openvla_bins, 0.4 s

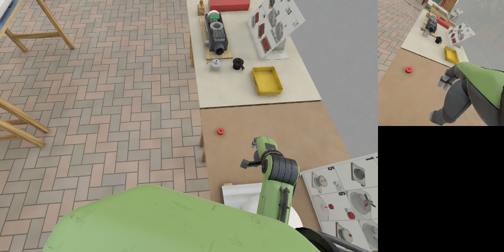R 247 108 683, 0 46 89, 29 -85 44, 56, tips 15 11 124, 24 82 125, 6 82 125, -10 40 66. Base. Camera 878, 0 -46 -89

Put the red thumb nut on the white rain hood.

128 128 128 128 128 128 149 128 128 128 128 128 128 128 128 128 128 128 128 140 128 138
